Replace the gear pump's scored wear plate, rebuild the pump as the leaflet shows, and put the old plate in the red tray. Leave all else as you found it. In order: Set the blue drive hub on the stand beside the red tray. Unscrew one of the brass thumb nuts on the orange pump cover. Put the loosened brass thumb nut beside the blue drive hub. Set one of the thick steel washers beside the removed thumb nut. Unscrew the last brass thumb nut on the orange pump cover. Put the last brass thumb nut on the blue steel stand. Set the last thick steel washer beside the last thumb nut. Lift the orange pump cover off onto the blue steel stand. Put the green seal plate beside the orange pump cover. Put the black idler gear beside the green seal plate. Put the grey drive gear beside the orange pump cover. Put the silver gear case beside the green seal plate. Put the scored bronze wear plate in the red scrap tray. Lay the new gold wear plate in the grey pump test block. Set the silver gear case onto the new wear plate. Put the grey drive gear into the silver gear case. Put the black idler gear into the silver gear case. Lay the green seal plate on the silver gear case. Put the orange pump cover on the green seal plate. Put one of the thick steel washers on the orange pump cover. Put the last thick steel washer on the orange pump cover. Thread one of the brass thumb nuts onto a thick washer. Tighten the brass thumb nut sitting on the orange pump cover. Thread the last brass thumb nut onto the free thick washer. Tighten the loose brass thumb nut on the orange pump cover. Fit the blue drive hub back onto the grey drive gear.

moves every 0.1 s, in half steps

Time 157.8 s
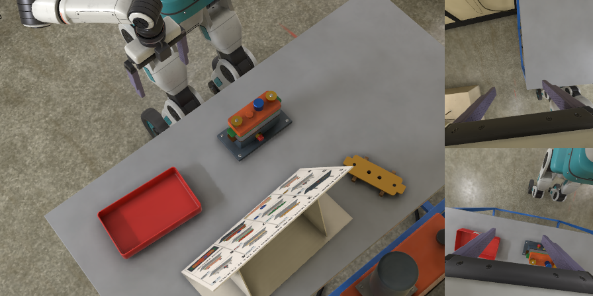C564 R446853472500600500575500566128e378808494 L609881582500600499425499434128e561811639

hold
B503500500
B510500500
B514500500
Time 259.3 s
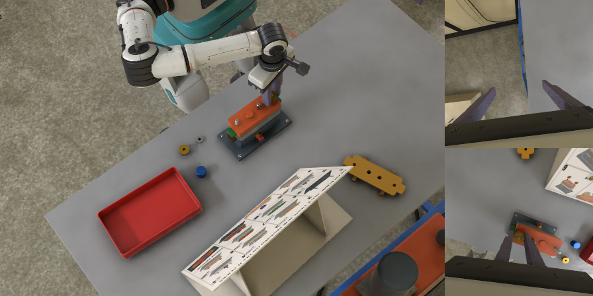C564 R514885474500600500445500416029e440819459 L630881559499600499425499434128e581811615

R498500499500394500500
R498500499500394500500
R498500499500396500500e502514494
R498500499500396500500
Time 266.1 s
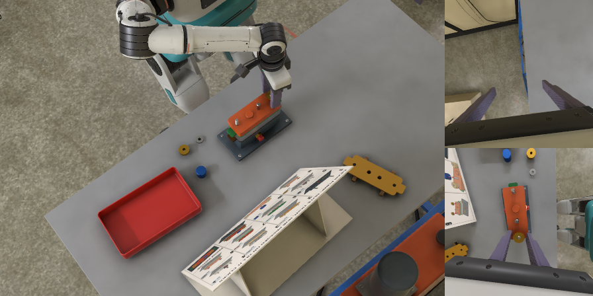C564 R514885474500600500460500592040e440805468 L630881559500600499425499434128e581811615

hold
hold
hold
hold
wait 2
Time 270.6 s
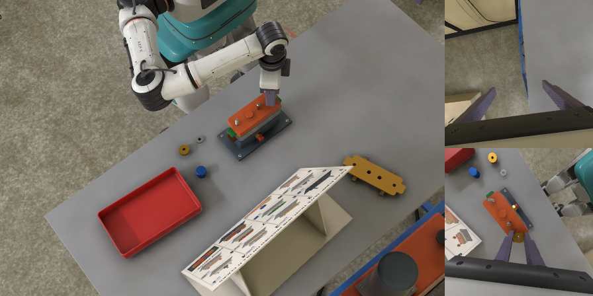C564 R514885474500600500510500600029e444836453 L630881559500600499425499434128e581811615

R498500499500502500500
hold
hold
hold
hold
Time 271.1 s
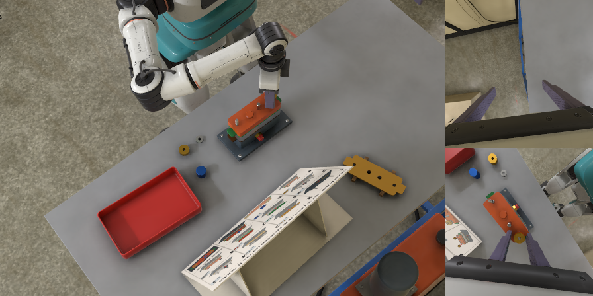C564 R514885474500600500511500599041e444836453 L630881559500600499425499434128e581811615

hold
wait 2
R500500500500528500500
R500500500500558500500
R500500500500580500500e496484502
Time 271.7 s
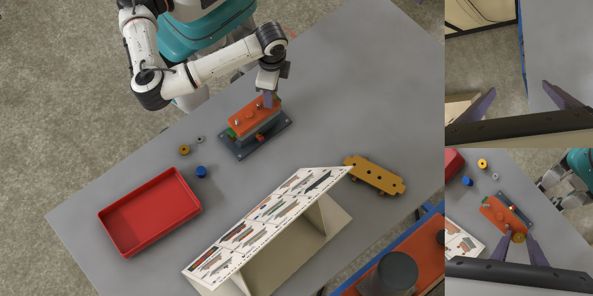C564 R514885474500600500532500595041e444835453 L630881559500600499425499434128e581811615

R500500500500596500500
R500500500500602500500
R500500500500604500500
R500500500501604498500e495484504
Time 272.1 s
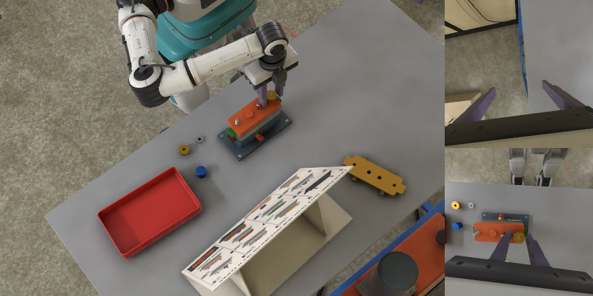C564 R514885473500600499589500546041e443832454 L630881559500600499425499434128e581811615

R500500500501604498500
R500498500500604500500
R500500500500602500500
R500500500500602500500e494480506
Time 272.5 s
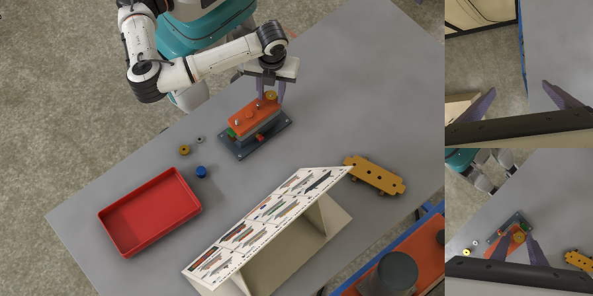C564 R513885474500600499595500469041e442829455 L630881559500600499425499434128e581811615

R500500500501604498500
R502500501500604500500
R500502500500604500500
R500500500500602500500e494480508
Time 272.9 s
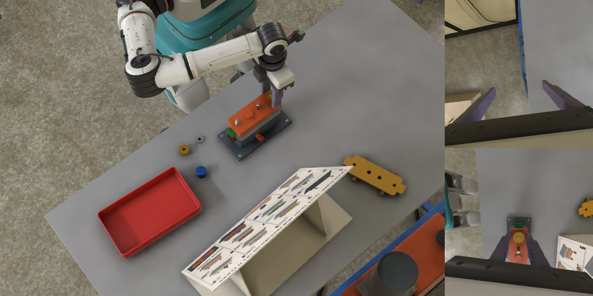C564 R513885474500600499544500410041e441825456 L630881559500600499425499434128e581811615

R500500500500602500500
R500500500500604500500
R500500500500604500500
R500498500500604500500e495476511
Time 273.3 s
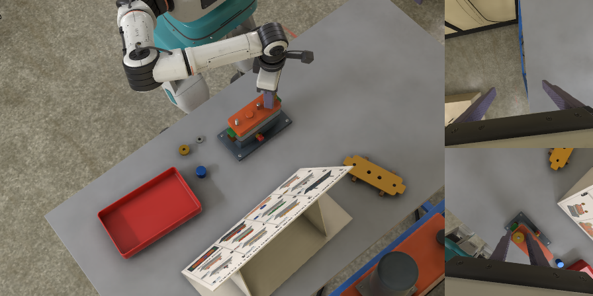C564 R513885474499600500467500406041e441821458 L630881559500600499425499434128e581811615

R502498501500604500500
R502498501498602499500
R500500500498602499500
R500502500500604500500
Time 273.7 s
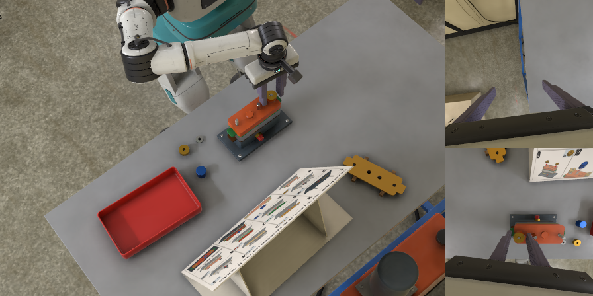C564 R514885474500600500409500458041e440816460 L630881559500600499425499434128e581811615

R500500500500604500500e499474516
R499500502500602500500
R501498503500602500500
R500500500500604500500
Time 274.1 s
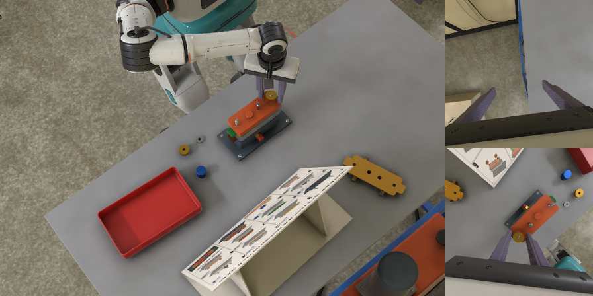C564 R514885475500600500406500535041e440811464 L630881559500600499425499434128e581811615

R500500500500600500500
R500500500500586500500e499474519
R498500499500570500500
R500500500500548500500
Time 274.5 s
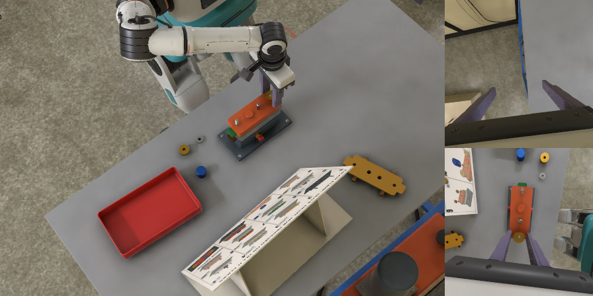C564 R514885474500600500449500586041e440805467 L630881559500600499425499434128e581811615

R500500500500526500500
R500500500500512500500
R500500500
hold
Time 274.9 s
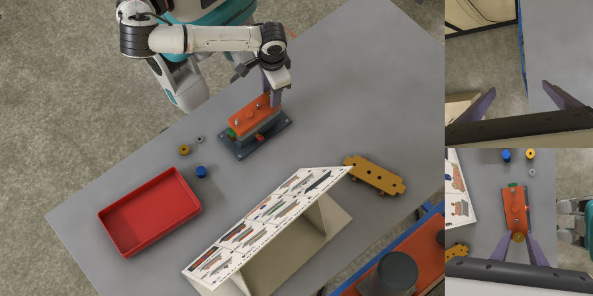C564 R514884474500600500460500592041e440805468 L630881559500600499425499434128e581811615

hold
R500500500500498500460
hold
hold
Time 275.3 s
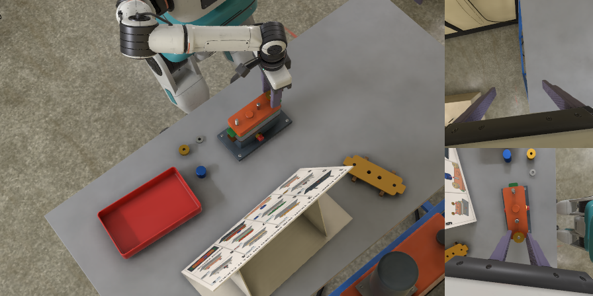C564 R514884474500600500459500591039e440805468 L630881559500600499425499434128e581811615

hold
hold
hold
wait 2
R500500500500478500500
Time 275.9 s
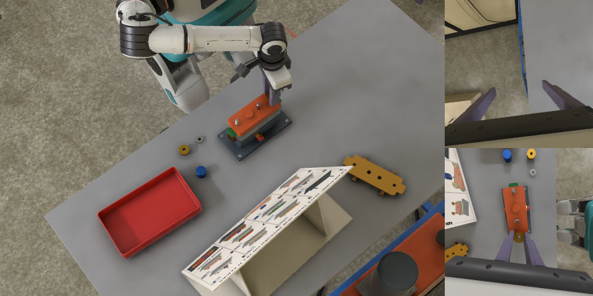C564 R514884474500600500457500590027e440805468 L630881559500600499425499434128e581811615

R500500500500452500500
R499500502500426500500
R499500502500406500500
R499500502500398500500
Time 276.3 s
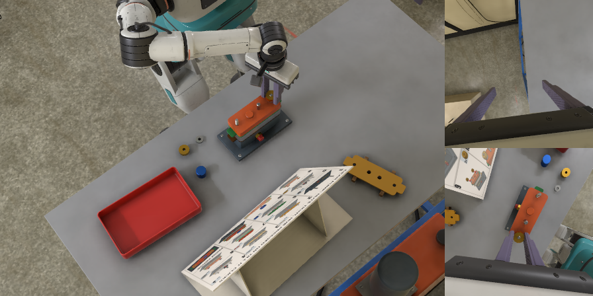C564 R514884474500600500413500549027e440809465 L630881559500600499425499434128e581811615

R499500502500396500500
R499500502500396500500e500520486
R499500502500396500500
R499500502500394500500
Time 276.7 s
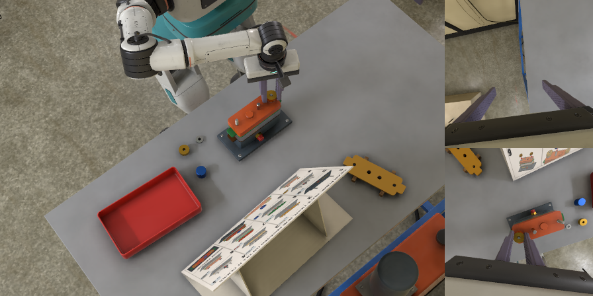C564 R514884475500600500404500472027e440814461 L630881559500600499425499434128e581811615

R499500502500394500500
R499502502500396500500
R499502502500396500500e503518492
R499502502500394500500
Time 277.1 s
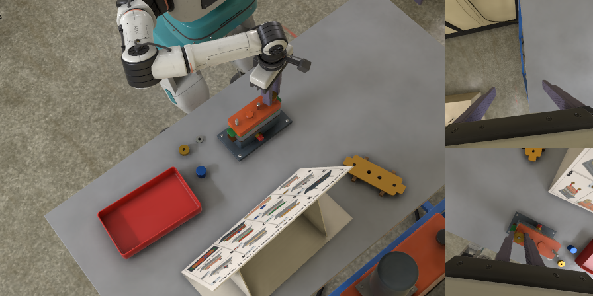C564 R514884474500600500454500411027e440819458 L630881559499600499425499434128e581811615

R499502502500394500500
R499502502500396500500
R499502502500396500500e504516493
R499502502500394500500
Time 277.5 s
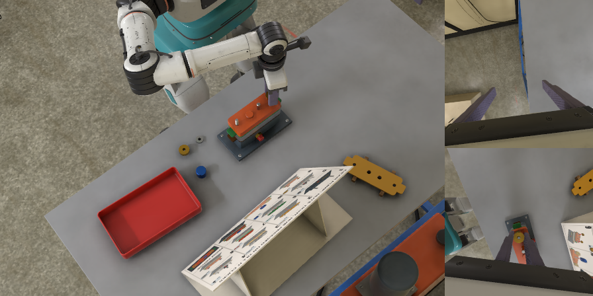C564 R513884474500600500532500405027e441823457 L630881559500600499425499434128e581811615

R498500499500394500500
R498500499500394500500
R498502499500396500500e503514495
R498500499500396500500
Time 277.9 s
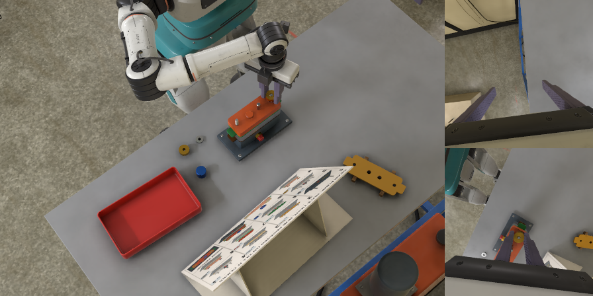C564 R514884474500600500591500458027e442827455 L630881559500600499425499434128e581811615

R498500499500396500500
R498500499500396500500
R498500499500394500500
R498500499500394500500e501510498
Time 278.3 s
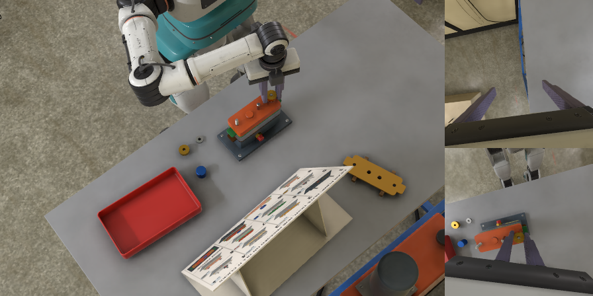C564 R514884474500600500593500537027e443832454 L630881559499600499425499434128e581811615

R498500499500396500500
R498500499500396500500
R498500499500398500500
R497500498500412500500
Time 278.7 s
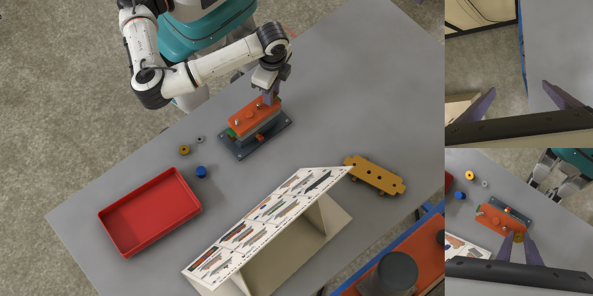C564 R514884474500600500540500592027e444834453 L630881559499600499425499434128e581811615

R497500498500430500500e499504497
R498500499500454500500
R498500499500476500500
hold
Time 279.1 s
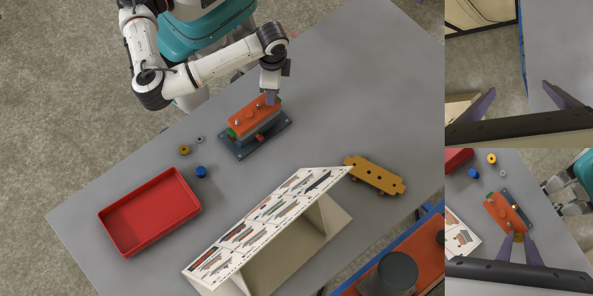C564 R514884474500600500511500599027e444835453 L630881559500600499425499434128e581811615

hold
hold
R498500499500500500515
R498500499500500500514
hold
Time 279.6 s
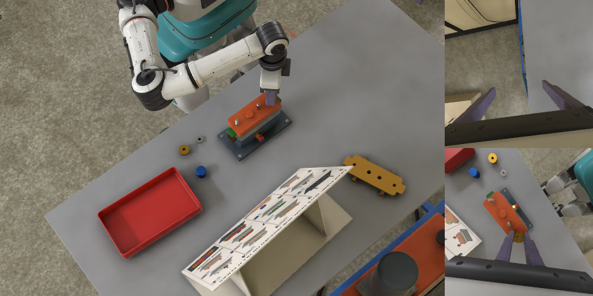C564 R514884474500600500510500599027e444835453 L630881559499600499425499434128e581811615

hold
hold
hold
hold
hold
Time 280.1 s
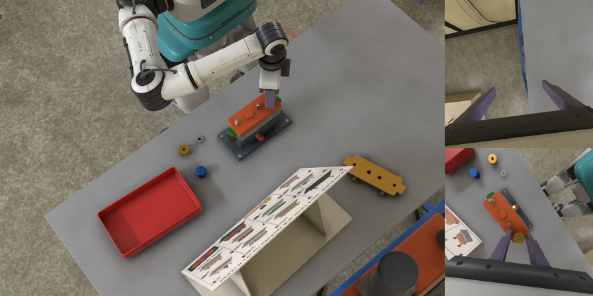C564 R514884474500600500511500599041e444835453 L630881559500600499425499434128e581811615

R500500500500528500500
R499500502500558500500
R500500500500582500500
R498500499500596500500e493484503
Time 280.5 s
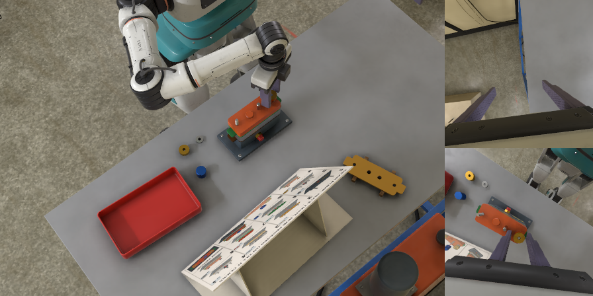C564 R514884474500600500556500583041e444834453 L630881559500600499425499434128e581811615

R500500500500602500500
R500500500500604500500
R501500498500604500500
R501500498500604500500e494484506
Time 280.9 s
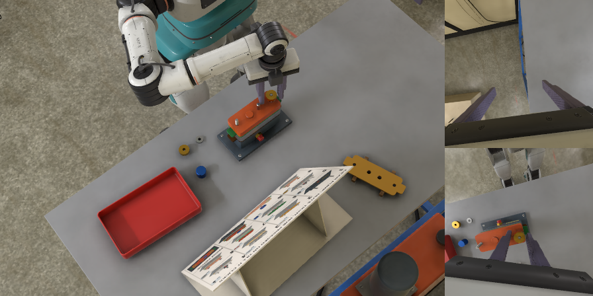C564 R514884473500600500598500518041e443831454 L630881559500600499425499434128e581811615

R502500501500602500500
R501500503500602500500
R500500500500604500500
R500500500501604498500e492480504
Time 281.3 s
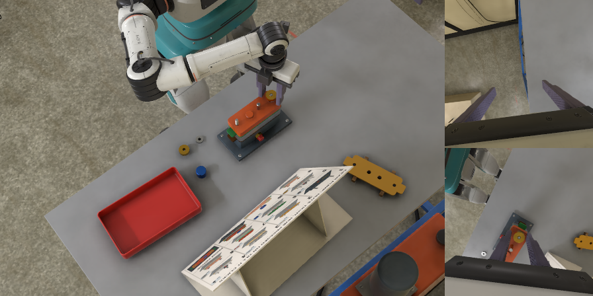C564 R513884474500600500582500442041e442828455 L630881559500600499425499434128e581811615

R500500500498604499500
R500500500500602500500
R500500500500602500500
R500500500500604500500
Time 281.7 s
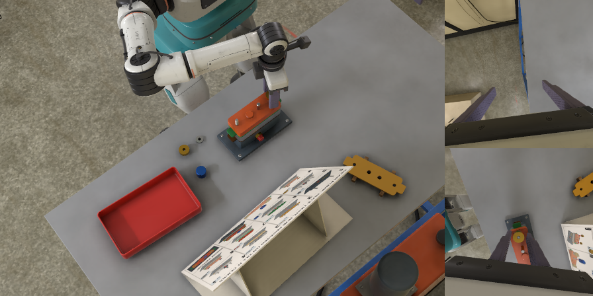C564 R513884474499600500516500401041e441824456 L630881559500600499425499434128e581811615

R502498501500604500500e496476509
R500498500500604500500
R500500500498602499500
R499502502500602500500
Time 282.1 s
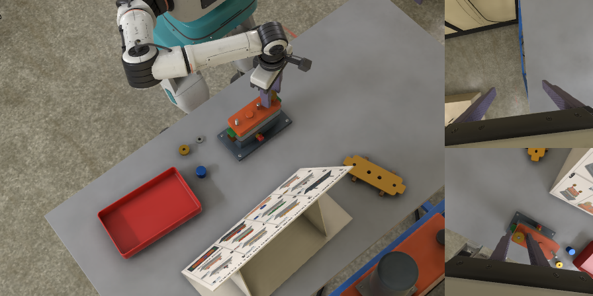C564 R513884474500600500441500420041e440819458 L630881559500600499425499434128e581811615

R502500501500604500500e497476512
R500500500500604500500
R500498500500602500500
R500500500500602500500
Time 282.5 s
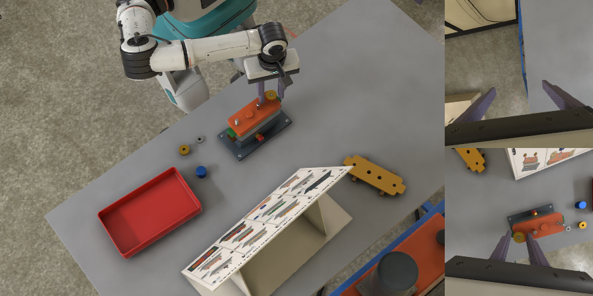C564 R514884475500600500401500486041e440815461 L630881559500600499425499434128e581811615

R500500500500604500500
R502500501500604500500e499472519
R500500500500604500500
R500500500500600500500
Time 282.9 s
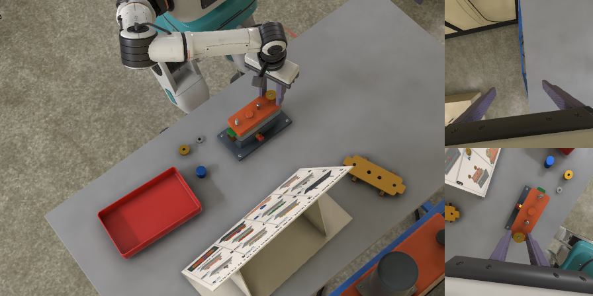C564 R514884474500600501421500562041e440809464 L630881559500600499425499434128e581811615

R500500500500586500500
R500500500500568500500
R500500500500546500500
R500500500500528500500
